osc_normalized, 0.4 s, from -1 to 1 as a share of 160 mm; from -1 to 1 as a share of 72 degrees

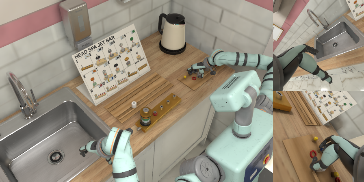R 516 -324 26, 5 2 -100, 93 37 5, 22, tips 14 15 90, 14 64 91, 5 36 63. L 356 477 272, 0 1 -100, -91 -42 -1, 81, tips 13 10 103, 18 -89 104, 3 -90 105. Base. Camera -89 690 1118, 50 -46 -73, -68 -73 -1

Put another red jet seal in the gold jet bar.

[-0.001, 0.005, -0.105, 0.000, 0.000, 0.000, 0.45, 0.000, 0.000, 0.000, 0.000, 0.000, 0.000, 0.000, 0.000, 0.000, 0.000, 0.000, 0.000, 0.000, 0.000, 0.000, -1.00, 0.000, 0.000, 0.000, 0.000, 0.000, 0.000, 0.000, 0.000, 0.000, 0.000, 0.000, 0.000]
